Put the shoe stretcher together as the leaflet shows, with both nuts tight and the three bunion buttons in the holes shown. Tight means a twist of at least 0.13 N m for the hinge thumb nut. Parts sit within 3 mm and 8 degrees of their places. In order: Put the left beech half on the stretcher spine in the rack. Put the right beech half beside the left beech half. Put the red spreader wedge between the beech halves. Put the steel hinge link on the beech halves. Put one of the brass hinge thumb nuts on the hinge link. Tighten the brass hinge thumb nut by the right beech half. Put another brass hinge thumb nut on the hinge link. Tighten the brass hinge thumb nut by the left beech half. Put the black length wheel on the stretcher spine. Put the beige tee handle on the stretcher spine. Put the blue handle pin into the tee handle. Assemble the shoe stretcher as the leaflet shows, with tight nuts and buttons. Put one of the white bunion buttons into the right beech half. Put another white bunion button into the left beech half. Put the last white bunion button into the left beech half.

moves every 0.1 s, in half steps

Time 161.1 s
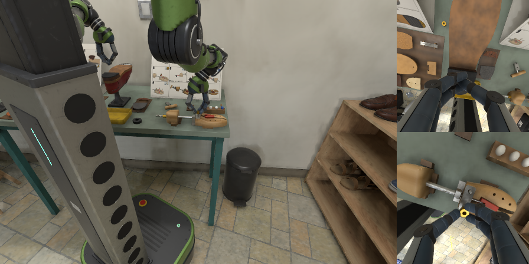C534 R499599436499600500593501538008t500487645i512511646m488512647e487518365 L390561489500600500600500504000t500500642i512500645m488498645e396517406

R498502501
R498502501
R498502501
R497504499
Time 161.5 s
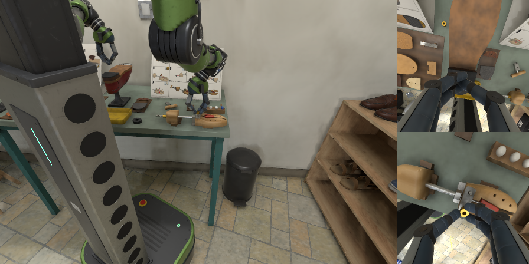C534 R499600436499600500593501538008t500487645i512511646m488512647e487518366 L390561489500600500600500504000t500500642i512500645m488498645e396517406

R499504498
R499504498
R499504498
R499504498
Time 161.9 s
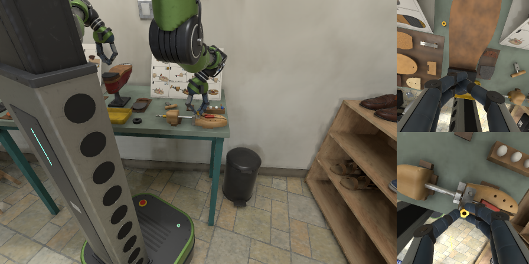C534 R499600437499600500593501538007t500487645i512511646m488511646e487518366 L390561489500600500600500504000t500500642i512500645m488498645e396517406

R499498498
hold
hold
hold
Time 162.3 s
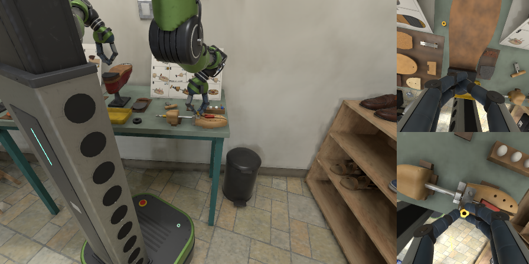C534 R499600436499600500593501538007t500487645i512511646m488511646e487518366 L390561489500600500600500504000t500500642i512500645m488498645e396517406

hold
hold
R499500498
hold
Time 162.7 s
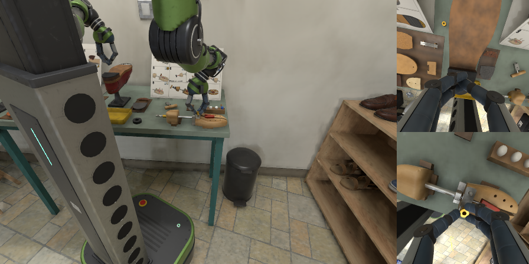C534 R499600436499600500593501538007t500487645i512511646m488511646e487518366 L390561489500600500600500504000t500500642i512500645m488498645e396517406

R501502497
hold
R499502498500502500500
R499500498500514500500
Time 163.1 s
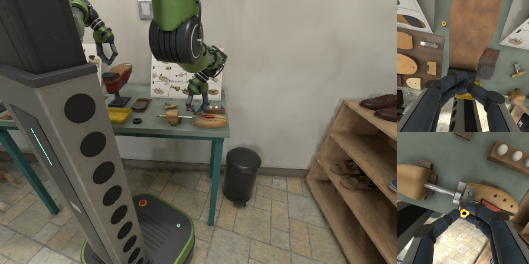C534 R499601436499600500593501537007t500487645i512511646m488511646e487518366 L390561489500600500600500504000t500500642i512500645m488498645e396517406

R499500498500528500500
R499500498500540500500
R499502498500544500500
R499502498500546500500
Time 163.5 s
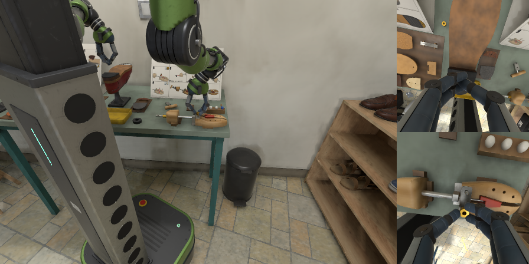C534 R499601437499600500599501514007t500487645i512511646m488511646e486518364 L390561489500600500600500504000t500500642i512500645m488498645e396517406

R499502498500544500500
R500500500502544499500
R499502498502544499500
R499502498502544499500
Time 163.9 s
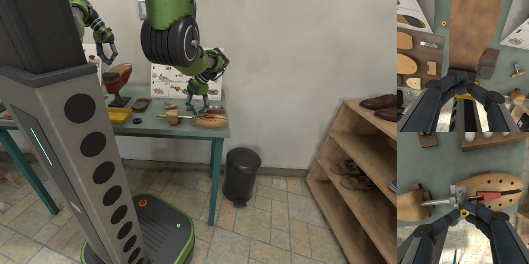C534 R499601437499600500599501486007t500487645i512511646m488511646e485518360 L390561489500600500600500504000t500500642i512500645m488498645e396517406

R497502499500544500500
R499502498500544500500
R500502500502546499500
R500502500502546499500
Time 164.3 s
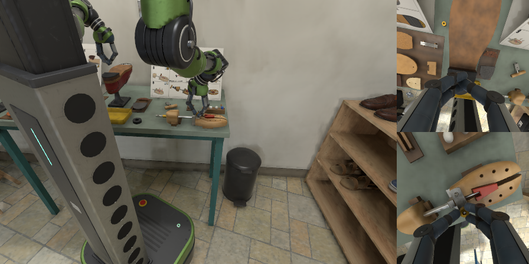C534 R499602437500600500591501459007t500487645i512511646m488511646e483518356 L390561489500600500600500504000t500500642i512500645m488498645e396517406

R499502498502544499500
R499500498500544500500
R499502498500544500500
R500502500502544499500
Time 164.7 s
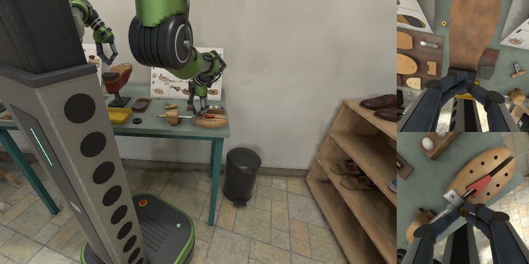C534 R499602438500600500576500435007t500487645i512511646m488511646e481518352 L390561489500600500600500504000t500500642i512500645m488498645e396517406

R500502500502544499500
R499502498502544499500
R499502498500544500500
R499502498500544500500
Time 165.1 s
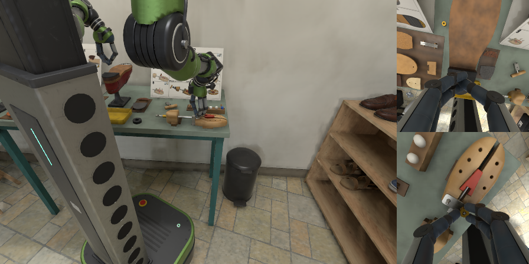C534 R500603438500600501556500417007t500487645i512511646m488511646e480517348 L390561489500600500600500504000t500500642i512500645m488498645e396517406

R499502498500544500500
R499502498502544499500
R499502498502544499500
R499500498502532499500
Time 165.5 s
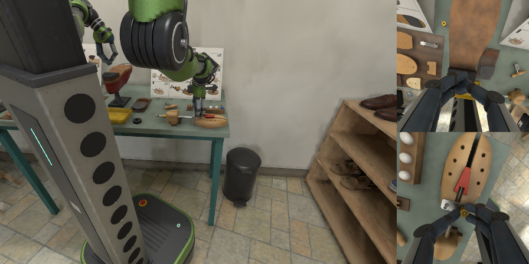C534 R500603438500600501531501405007t500487645i512511646m488511646e480516345 L390561489500600500600500504000t500500642i512500645m488498645e396517406

hold
R499502498500504500500
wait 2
Rt500506498i500496499m500494498
Rt500502499i500498499m500498499
Rt500499500i500501500m500501500
Rt500498500i500502500m500502500
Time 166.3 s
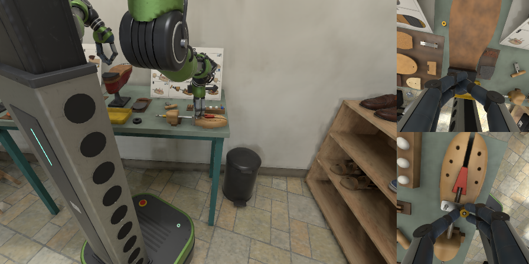C534 R500603438500600501528501404009t500486645i512512646m488512647e480516344 L390561489500600500600500504000t500500642i512500645m488498645e396517406

Rt500497500i500503500m500503500
R497500499t500497500i500504500m500503500
Rm500503500
hold
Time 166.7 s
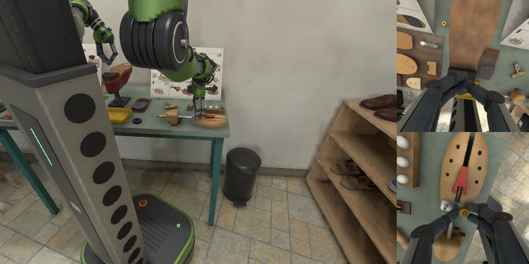C534 R500603438500600501528501404016t500483645i512516646m488515647e480516344 L390561489500600500600500504000t500500642i512500645m488498645e396517406

R499498498500496500500i500501500m500501500
R499500498500464500500
R499500498500426500500
R499500498500396500500m500501500
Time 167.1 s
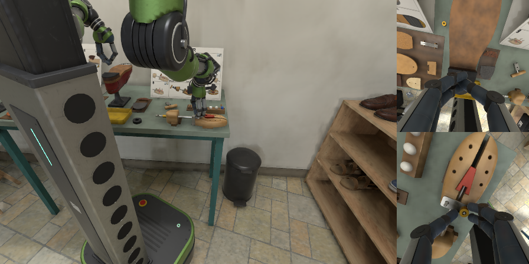C534 R500603438501600501553500415017t500483645i512516646m488516647e480517346 L390561489500600500600500504000t500500642i512500645m488498645e396517406

R499498498501386502500
R499498498501384502500
R499498498501384502500t500499500
R499498498498384501500
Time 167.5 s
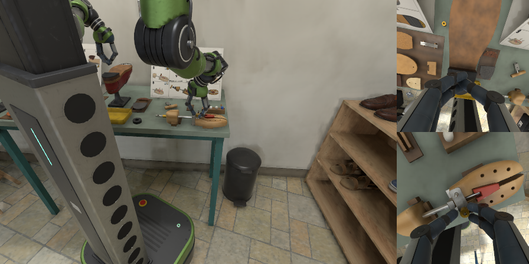C534 R499603437500600502596501471017t500482645i512516646m488517647e483518356 L390561489500600500600500504000t500500642i512500645m488498645e396517406

R499498498498384501500
R498498496497384499500
R500498496498390501500
R501498497498420501500
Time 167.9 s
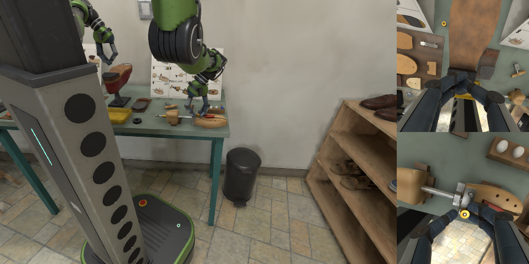C534 R499603436499600501592501539018t500482645i512516646m488517647e487518366 L390561489500600500600500504000t500500642i512500645m488498645e396517406

R501498497
hold
hold
hold
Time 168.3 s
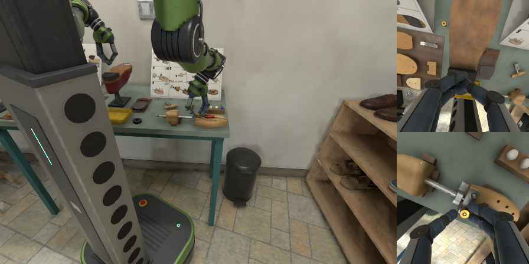C534 R499603436498600500587501549018t500482645i512516646m488517647e488518368 L390561489500600500600500504000t500500642i512500645m488498645e396517406

Rt500505500i500496500m500495500
hold
Ri500496500m500495500
Rt500505500i500496500m500500499
Rt500499500i500496500
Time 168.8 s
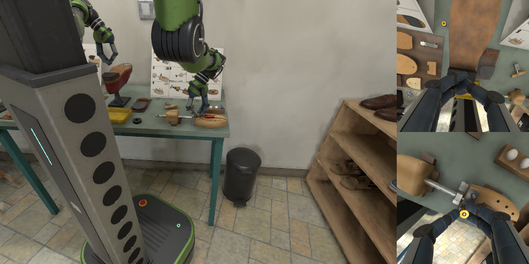C534 R499603436498600500588501548011t500486646i512512646m488514647e488518368 L390561489500600500600500504000t500500642i512500645m488498645e396517406

Ri500496501m500501500
Rt500499500i500495500
Ri500494500
R499500498500514500500t500501500i500498499m500499500
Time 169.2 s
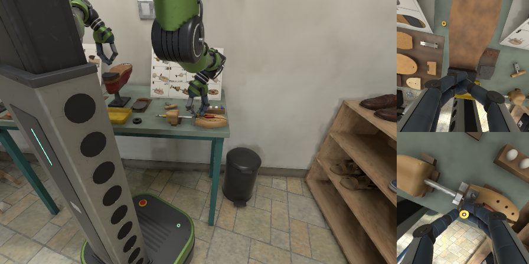C534 R499603437499600500588501548010t500485646i512509648m488516647e488518368 L390561489500600500600500504000t500500642i512500645m488498645e396517406

R499500498500544500500t500505498i500495498m500496498
R499500498500572500500t500506497m500495498
R499500498500588500500t500507497i500495498m500494498
R499500498500592500500t500507498i500495498
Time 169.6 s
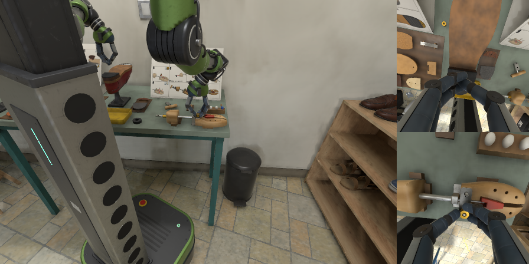C534 R499603437499600500600501507007t500487645i512508647m488514646e487518364 L390561489500600500600500504000t500500642i512500645m488498645e396517406

R499500498500594500500t500507497i500494497m500493498
R499498498500594500500t500508497i500493497m500492497
R499498498502594499500t500509497i500492497m500491497
R499500498502594499500
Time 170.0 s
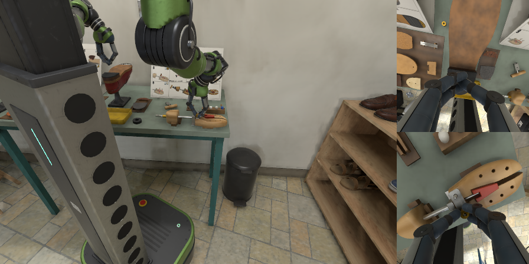C534 R499603438499600500587501451006t500488645i512507646m488514646e483518356 L390561489500600500600500504000t500500642i512500645m488498645e396517406

R499500498502594499500
R499498498502594499500t500509496
R499498498502594499500m500490497
R499498498502580499500
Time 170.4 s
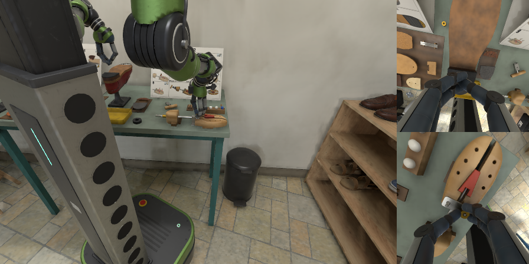C534 R500603438500600500546500411005t500488645i512507646m488514647e480517348 L390561489500600500600500504000t500500642i512500645m488498645e396517406

R497498499502550499500
R497498499
hold
Rt500505498i500496498m500493497
hold
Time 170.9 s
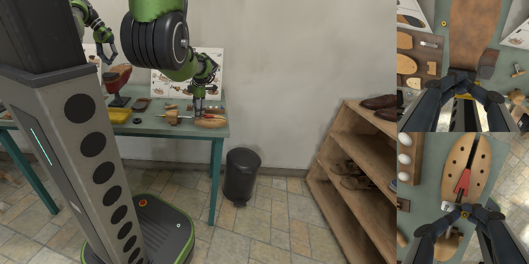C534 R500603438500600501533501405006t500488645i512507646m488515647e480516345 L390561489500600500600500504000t500500642i512500645m488498645e396517406

Rt500503499i500498499m500496499
Rt500501500i500499500m500499500
Rt500499500i500501500m500501500
Rt500498500i500502500m500502500
Rt500496500i500504500m500504500
hold
Rt500498500i500504500m500503500
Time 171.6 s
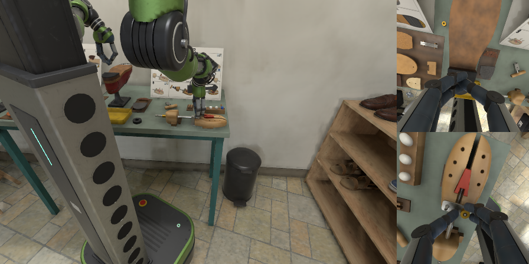C534 R500603438500600501533501405014t500484645i512511647m488519647e480516345 L390561489500600500600500504000t500500642i512500645m488498645e396517406

Rm500500499
Rm500499500
Rm500498500
R499500498500482500500i500501499
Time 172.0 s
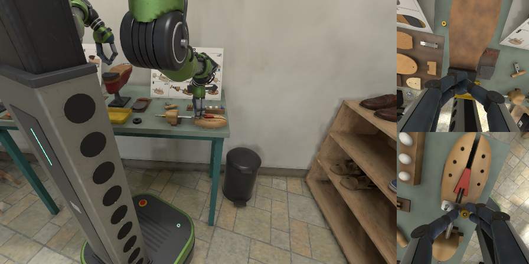C534 R500603438500600501533501406015t500483645i512513647m488518647e480516345 L390561489500600500600500504000t500500642i512500645m488498645e396517406

R498500496500446500500
R499498498500412500500
R499498498501394502500i500499500
R500498500501388502500i500504501
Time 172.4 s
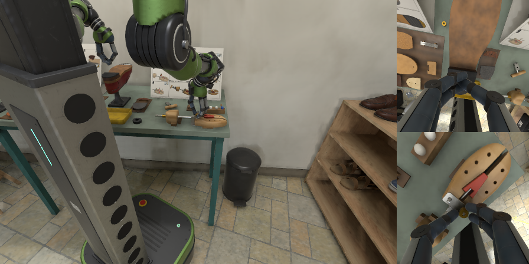C534 R499603438500600501576501435015t500483645i512513646m488517647e481517350 L390561489500600500600500504000t500500642i512500645m488498645e396517406

R499498498501388502500t500499500
R499498498498388501500
R498498496498388501500
R498498496498388501500t500499500
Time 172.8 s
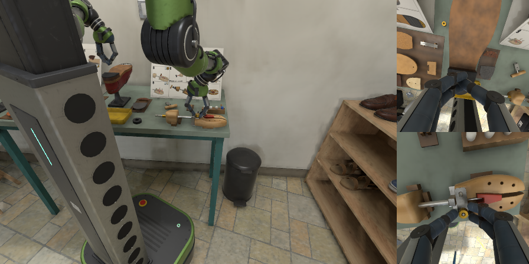C534 R499603437499600501600501499018t500483645i512517647m488517647e485518360 L390561489500600500600500504000t500500642i512500645m488498645e396517406

R500498496498388501500
R500498496498404501500
R501498497498442501500
R501498497497476499500
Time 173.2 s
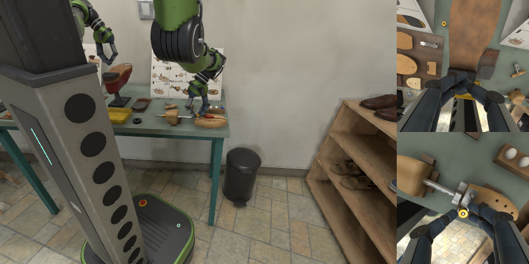C534 R499603436498600500588501548018t500482645i512517647m488517647e488518368 L390561489500600500600500504000t500500642i512500645m488498645e396517406

hold
R499500498
R499500498500500500500
hold
hold
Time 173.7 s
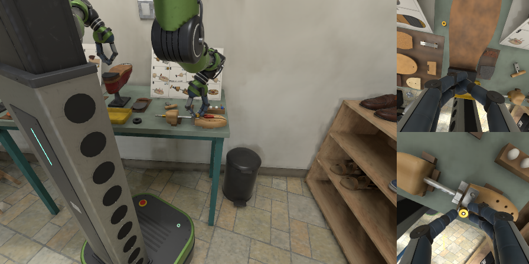C534 R499603436499600500587501549018t500482645i512517647m488517647e488518368 L390561489500600500600500504000t500500642i512500645m488498645e396517406

Rt500504500i500495500m500494500
hold
Rt500504500i500495500m500494500
Rt500499500i500495500m500494500
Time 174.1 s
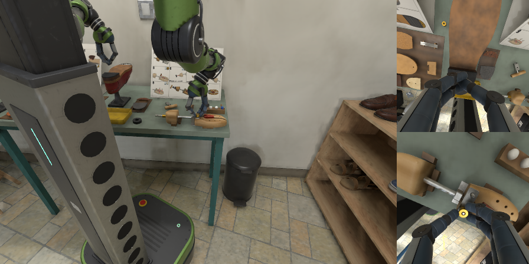C534 R499603436499600500587501549011t500484646i512512647m488512647e488518368 L390561489500600500600500504000t500500642i512500645m488498645e396517406

Ri500495500m500499499
Ri500494500m500499499
Rt500504499i500499499m500496498
Rt500508498i500496498m500493498
R499498498500514500500t500509497i500495497m500492498
R500498500500546500500i500494497
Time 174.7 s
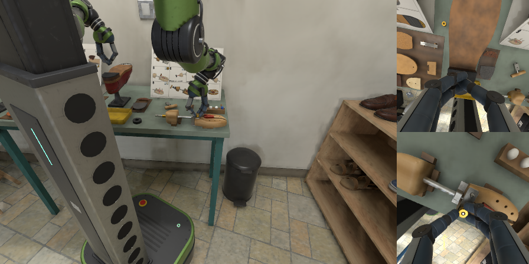C534 R499603436499600500588501547009t500485645i512510647m488511647e488518368 L390561489500600500600500504000t500500642i512500645m488498645e396517406

R500500500502574499500m500493497
R500500500502588499500
R500500500502592499500
R500498500500594500500
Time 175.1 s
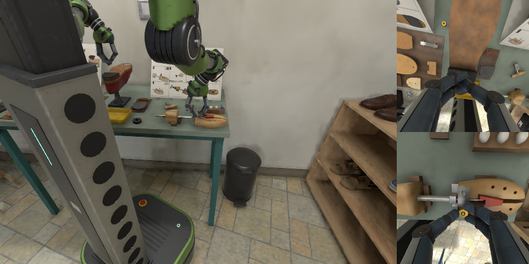C534 R499603437500600500600500500008t500485645i512509646m488510646e486518362 L390561489500600500600500504000t500500642i512500645m488498645e396517406

R500498500501594502500
R500498500503594501500
R500498500502592499500
R500500500502592499500
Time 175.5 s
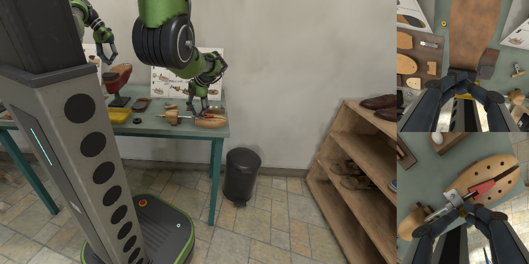C534 R499603437499600500583501444008t500485645i512509646m488510646e482518353 L390561489500600500600500504000t500500642i512500645m488498645e396517406

R500500500502592499500
R503498501502594499500
R501498502502578499500
R501498502502548499500
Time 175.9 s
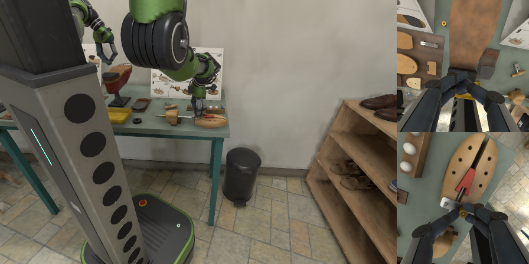C534 R500603438500600500541500409008t500485645i512509646m488510647e480516346 L390561489500600500600500504000t500500642i512500645m488498645e396517406

hold
Rt500507497m500491497
Rt500509497i500494498
Ri500493497m500490496
Rt500505498i500496499m500494498
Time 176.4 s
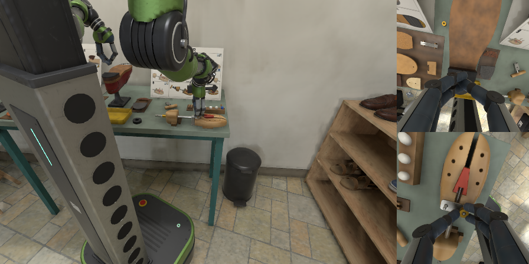C534 R500603438500600501533501405007t500486645i512510646m488511647e480516344 L390561489500600500600500504000t500500642i512500645m488498645e396517406

Rt500500499i500499500m500499500
Rt500498500i500501500m500501500
Rt500497500i500503500m500503500
Rt500497500i500503499m500503499
hold
Rt500501500
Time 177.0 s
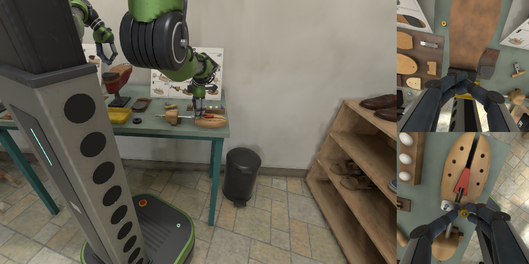C534 R500603438500600501533501406015t500482645i512513646m488515647e480516345 L390561489500600500600500504000t500500642i512500645m488498645e396517406

Rt500501500i500501500
R498500496500482500500
R498500496500446500500
R498500496500412500500
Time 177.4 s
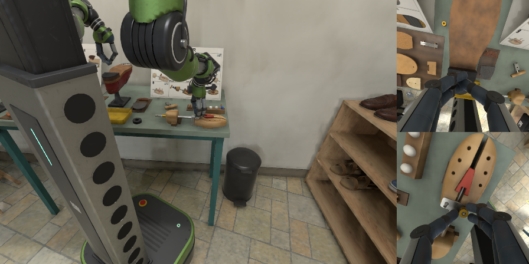C534 R500603438500600501550501413014t500483645i512514646m488515646e480516346 L390561489500600500600500504000t500500642i512500645m488498645e396517406

R499498498500394500500i500503500m500502500
R499498498500388500500t500499500
R499498498498388501500
R498500496499388503500
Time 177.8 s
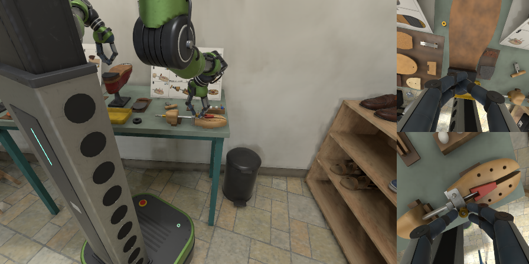C534 R499603437500600501594500465017t500483645i512516646m488517647e482518355 L390561489500600500600500504000t500500642i512500645m488498645e396517406

R498498496498388501500
R498500496498388501500t500500501i500500501
R500498496498388501500
R500500496498406501500t500500501
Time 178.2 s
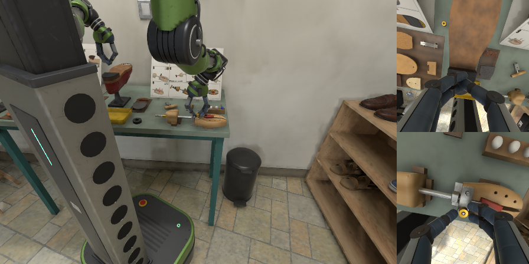C534 R499603436499600501594501533018t500482646i512517647m488517647e487518365 L390561489500600500600500504000t500500642i512500645m488498645e396517406

R499498498498442501500
hold
hold
hold
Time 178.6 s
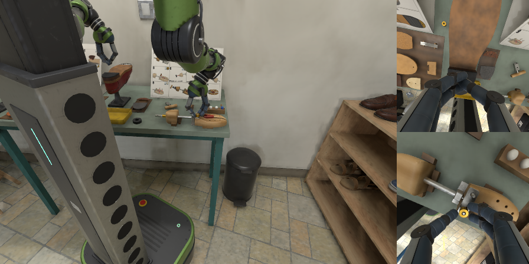C534 R499603436499600500587501549018t500482646i512516647m488517647e488518368 L390561489500600500600500504000t500500642i512500645m488498645e396517406

Rt500504500i500496500m500497500
Rt500506500i500494500m500495500
hold
Rt500501500i500494500m500495500
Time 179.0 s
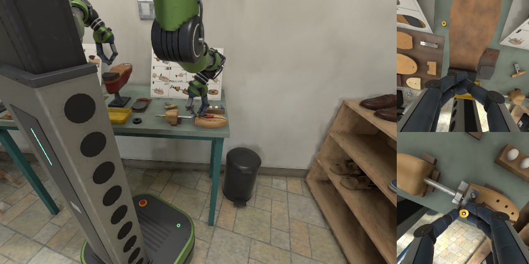C534 R499603436499600500587501548010t500485646i512512647m488513647e488518368 L390561489500600500600500504000t500500642i512500645m488498645e396517406

Rt500500499i500499499m500495500
R501500497t500504499i500498499m500499500
R501500497500502500500t500508497i500496498m500498498
R499500498500516500500t500511496i500494497m500496497
R499498498500536500500i500493498m500495498
R500498500500550500500t500510496i500493497m500494498
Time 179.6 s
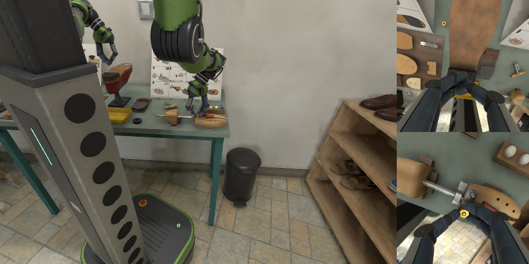C534 R499603436499600500592501540008t500487646i512511646m488512646e488518367 L390561489500600500600500504000t500500642i512500645m488498645e396517406

R502498499500556500500
R502498499500556500500
R502498499502556499500i500494498
R499498498502556499500
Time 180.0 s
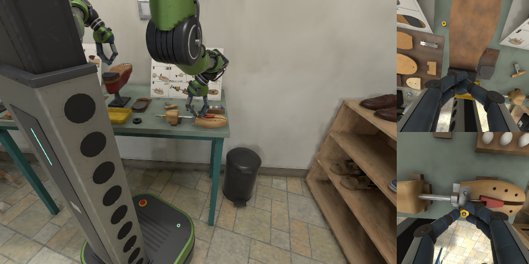C534 R499603437499600500600501507007t500487645i512510646m488512646e486518363 L390561489500600500600500504000t500500642i512500645m488498645e396517406

R499498498502556499500
R499498498500556500500
R500498500500556500500
R499498498500554500500
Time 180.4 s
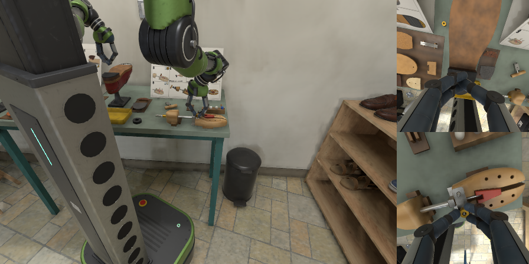C534 R499603437499600500596501472007t500487645i512510647m488512646e484518358 L390561489500600500600500504000t500500642i512500645m488498645e396517406

R499498498502554499500
R499498498502556499500
R499500498502556499500
R499500498502556499500m500493497
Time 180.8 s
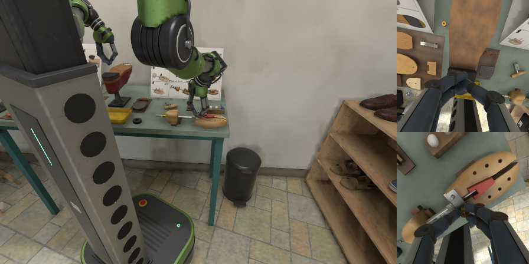C534 R499603438500600501581501441007t500488645i512510647m488512646e482518353 L390561489500600500600500504000t500500642i512500645m488498645e396517406

R499500498500556500500
R501500497500556500500
R501500497500556500500
R499498498502554499500
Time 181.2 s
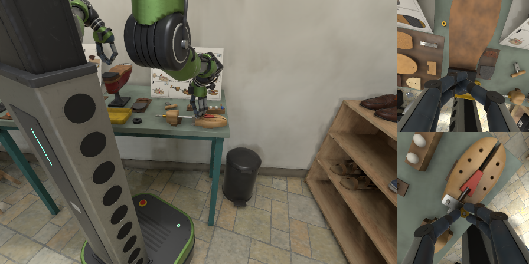C534 R500603438500600500555500417007t500488645i512510647m488512646e480517348 L390561489500600500600500504000t500500642i512500645m488498645e396517406

R499498498502552499500
R499498498502538499500
hold
hold
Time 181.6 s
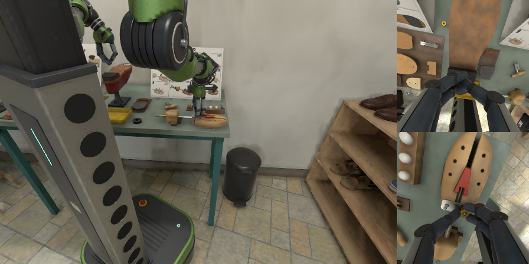C534 R500603438500600501533501406007t500488645i512510647m488512646e480516345 L390561489500600500600500504000t500500642i512500645m488498645e396517406

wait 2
Rt500505499i500497499m500496499
Rt500501500i500499500m500499500
Rt500499500i500501500m500501500
Rt500497500i500503500m500503500
Rt500496499i500504499m500504499
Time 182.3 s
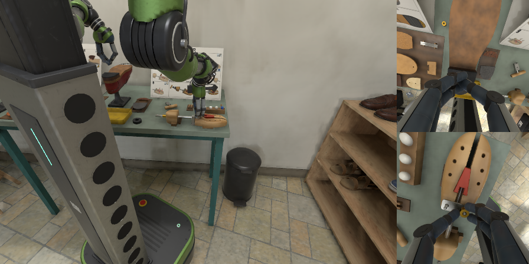C534 R500603438500600501533501406011t500485646i512512647m488515647e480516344 L390561489500600500600500504000t500500642i512500645m488498645e396517406

Ri500504500m500504500
Rt500497500i500504500m500503500
Rm500501500
R499500498500490500500i500502500
